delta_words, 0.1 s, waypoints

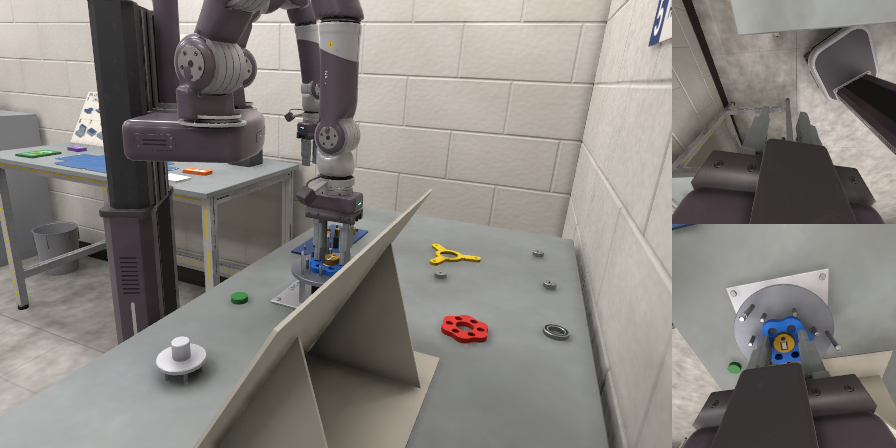R 7 322 804, 0 100 0, 92 0 -39, 40. L -67 263 1453, -1 100 0, -62 -1 -78, 40. Base. Camera 409, 1 31 95, 100 -4 0

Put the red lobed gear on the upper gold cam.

R right 3 up 19 near 1 tipaway 0 L right 0 B499501501
